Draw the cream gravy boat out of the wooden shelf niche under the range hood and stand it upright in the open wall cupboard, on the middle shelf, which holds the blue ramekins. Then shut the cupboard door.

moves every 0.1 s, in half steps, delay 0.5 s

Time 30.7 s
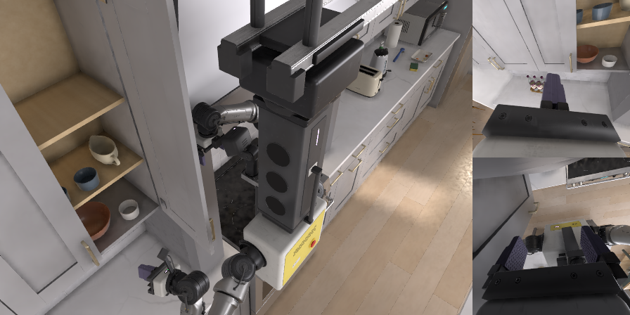C544 R473732497501600499565500576094e527727544 L422749393409515539541542581000e456812336

B499432500
B499429500
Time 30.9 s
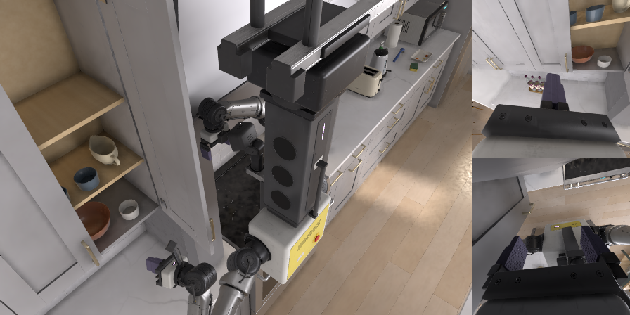C544 R479732504501600499565500576094e533727551 L428749400409515539541542581000e462812343

B498428500
B498428500
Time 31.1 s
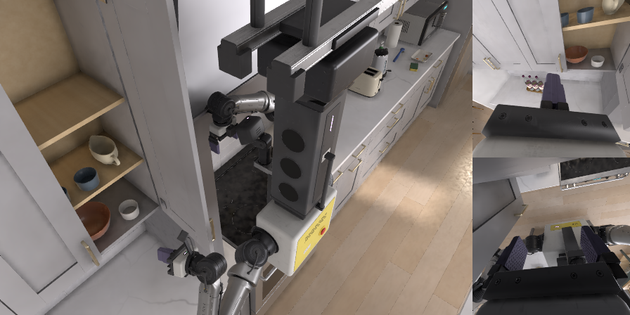C544 R487732513501600499565500576094e541727560 L436749409409515539541542581000e470812352

B499429500
B499432500
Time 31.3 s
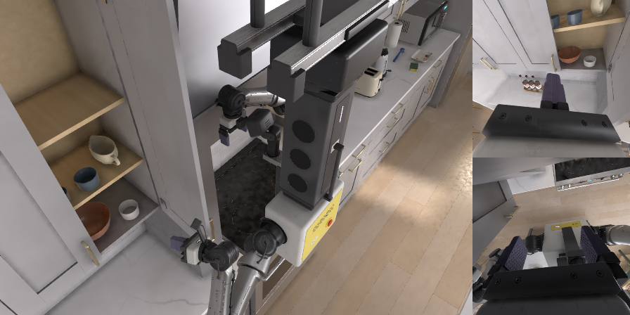C544 R494732521501600499565500576094e546727565 L443749417409515539541542581000e475812357

B499436500
B499442500
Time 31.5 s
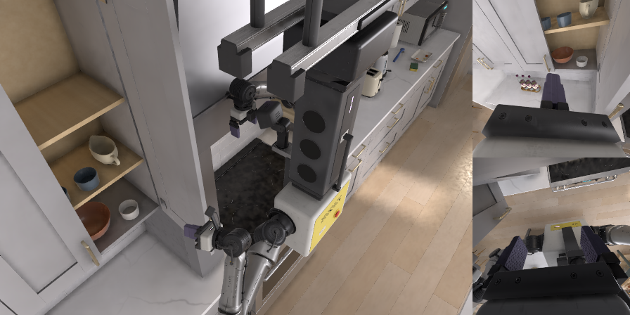C544 R507732535501600499565500576094e561727582 L456749431409515538541542581000e490812374

B499448500
B499455500
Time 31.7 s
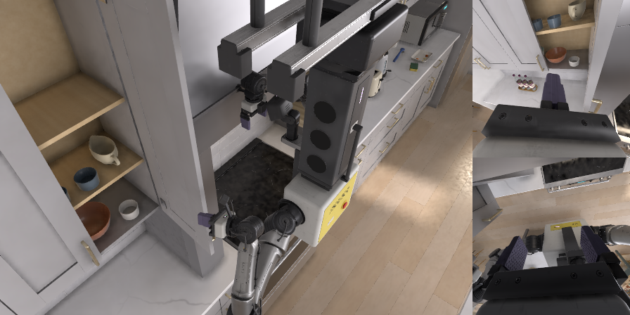C544 R517732546501600499565500576094e571727593 L466749442409515538541542581000e500812385

B500463500
B500472500
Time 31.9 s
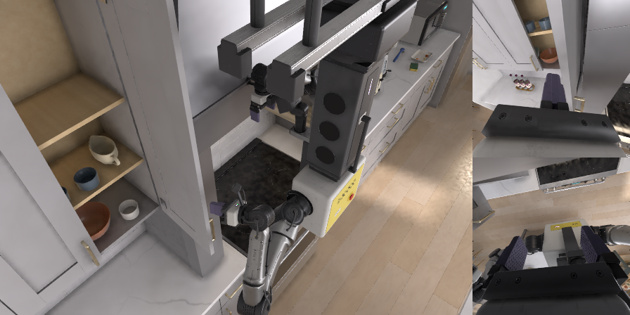C544 R526733557501600499565500576094e580727603 L475749453409516538541542581000e509812395

B499481500
B499491500
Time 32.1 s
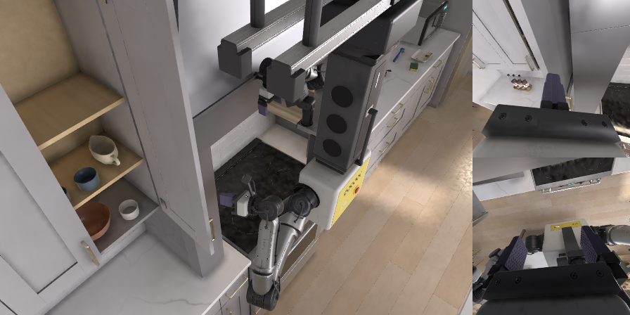C544 R533733565501600499565500576094e588727611 L482749461409515538541542581000e517812404

hold
hold
